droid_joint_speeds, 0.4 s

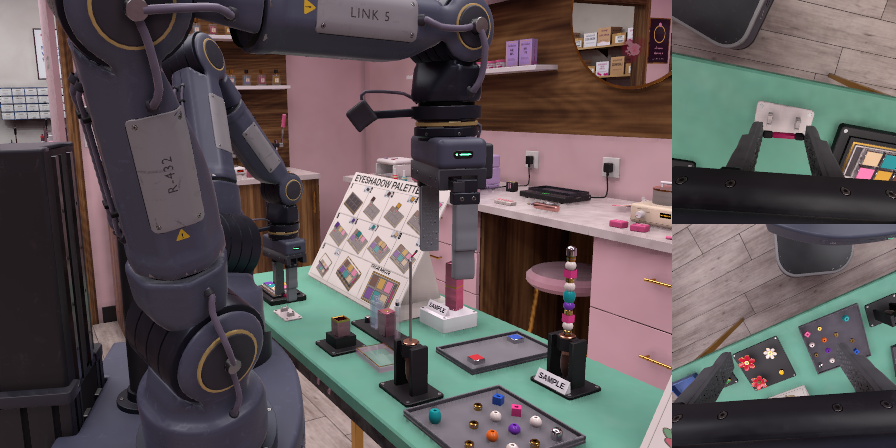R joints -36 -5 -15 105 -20 87 24, 322 -205 293, 0 0 -100, 0 100 0, 110. L joints -45 -9 -103 126 -31 38 -12, 176 468 53, 0 0 -100, -43 90 0, 44. Torso joints 530. Base. Camera 134 -828 451, 12 97 -19, 99 -12 -2

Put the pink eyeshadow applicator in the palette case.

[0.00, 0.00, 0.00, 0.00, 0.00, 0.00, 0.00, 0.00, 0.38, 0.27, 0.20, -0.13, 0.57, 0.07, 0.12, 0.63, 0.000, 0.000, 0.000, 0.000]
